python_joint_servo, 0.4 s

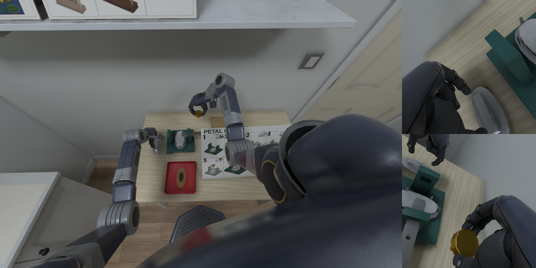R joints 19 37 0 67 34 -88 -65, 574 -262 191, 0 0 -100, 65 76 0, 33, tips 16 23 124, 23 71 125, 6 71 125, -11 43 56, -22 41 51. L joints -16 33 -3 50 7 -49 -11, 595 16 65, -4 3 -100, -89 45 5, 35, tips 16 -12 124, 15 -82 125, 7 -43 74, -10 -40 66, -21 -39 59. Torso joints 759. Base. Head -27 57. Camera 97 -33 788, 49 -25 -84, -46 -89 0
right.servo_j([0.331, 0.650, 0.002, 1.161, 0.595, -1.542, -1.129])
right.gripper.move(0.033)
right.move_thumb(0.016, 0.023, 0.124)
right.move_index(0.023, 0.071, 0.125)
right.move_middle(0.006, 0.071, 0.125)
right.move_ring(-0.011, 0.043, 0.056)
right.move_little(-0.022, 0.041, 0.051)
left.servo_j([-0.284, 0.575, -0.051, 0.869, 0.120, -0.847, -0.188])
left.gripper.move(0.035)
left.move_thumb(0.016, -0.012, 0.124)
left.move_index(0.015, -0.082, 0.125)
left.move_middle(0.007, -0.043, 0.074)
left.move_ring(-0.010, -0.040, 0.066)
left.move_little(-0.021, -0.039, 0.059)
torso.move(0.759)
base.move(0.000, 0.000, 0.000)
head.move(-0.472, 0.989)

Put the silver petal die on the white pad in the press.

right.servo_j([0.331, 0.651, 0.002, 1.162, 0.595, -1.543, -1.128])
right.gripper.move(0.018)
right.move_thumb(0.018, 0.053, 0.114)
right.move_index(0.021, 0.055, 0.121)
right.move_middle(0.006, 0.056, 0.120)
right.move_ring(-0.011, 0.043, 0.055)
right.move_little(-0.021, 0.041, 0.052)
left.servo_j([-0.277, 0.583, -0.056, 0.804, 0.157, -0.791, -0.248])
left.gripper.move(0.060)
left.move_thumb(0.016, 0.005, 0.124)
left.move_index(0.015, -0.098, 0.125)
left.move_middle(0.007, -0.044, 0.073)
left.move_little(-0.021, -0.039, 0.060)
